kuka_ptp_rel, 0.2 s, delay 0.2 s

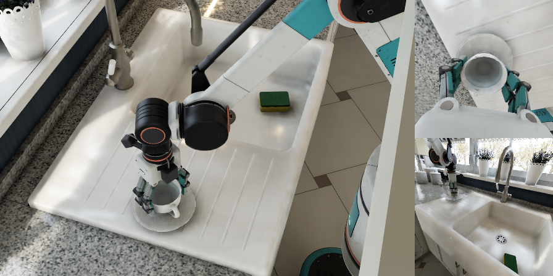R joints -21 35 140 0 90 51, 578 214 928, 0 0 -100, -50 -87 0, 83. Torso joints 130. Camera 240 846 1948, 22 -62 -76, -95 -33 -1

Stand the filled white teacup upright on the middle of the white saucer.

PTP_REL {A1 -0.01, A2 0.08, A3 0.20, A4 0.00, A5 0.00, A6 0.01}
GRIP(73.3)
